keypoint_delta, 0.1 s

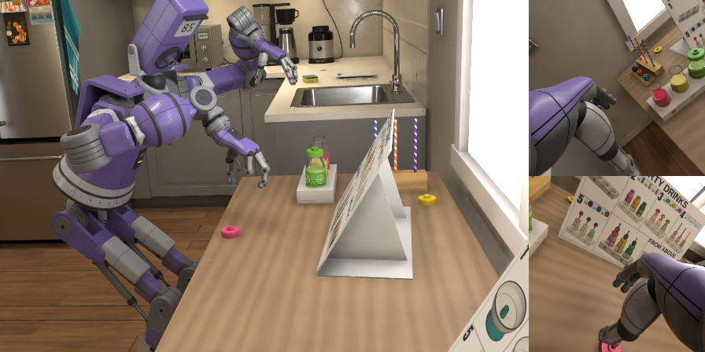R -70 426 1413, 0 100 1, 91 0 -42, 66, tips 15 6 124, 24 88 126, 6 87 125, -10 41 66. L 17 253 1914, 0 100 0, -96 0 28, 96, tips 15 12 123, 21 -106 124, 4 -106 125, -13 -107 122. Base. Camera 548, -2 28 96, 100 6 0

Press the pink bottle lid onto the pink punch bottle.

R480516476498499507502500494t500499500i500500500m500500500r500500500 L500500500500500500500500500
